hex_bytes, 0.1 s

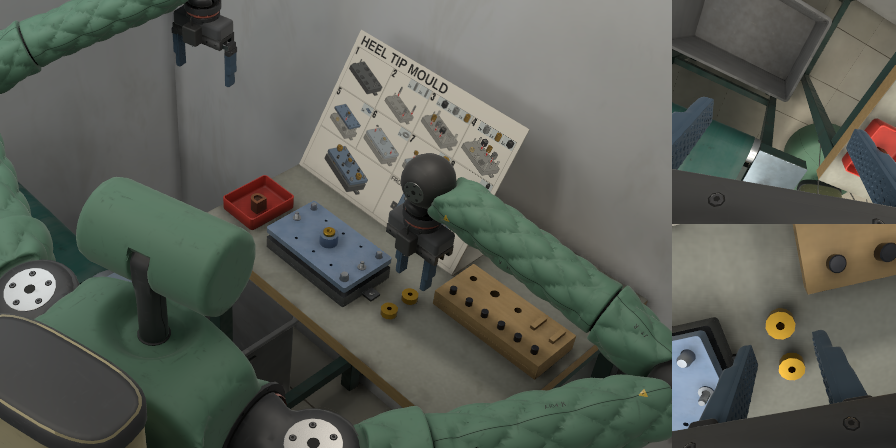R 205 1210 1246, 0 100 0, 69 0 -72, 46. L -193 1098 1682, 0 100 1, 84 0 -54, 110. Camera 1283, 4 66 75, 100 -6 0

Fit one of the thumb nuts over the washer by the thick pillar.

80E7FD88B80080080293F808802807800800802000
